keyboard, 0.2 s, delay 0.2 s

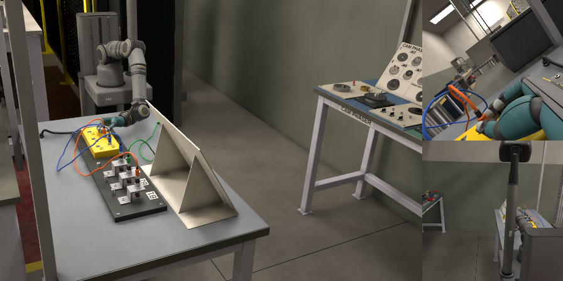R -386 742 1602, -6 10 -99, -100 -2 6, 6, tips 14 29 105, 14 47 106, 4 47 106. Base. Camera 1702, 2 43 90, 100 -5 0

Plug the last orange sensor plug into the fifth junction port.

> a1 f3 w1 x6
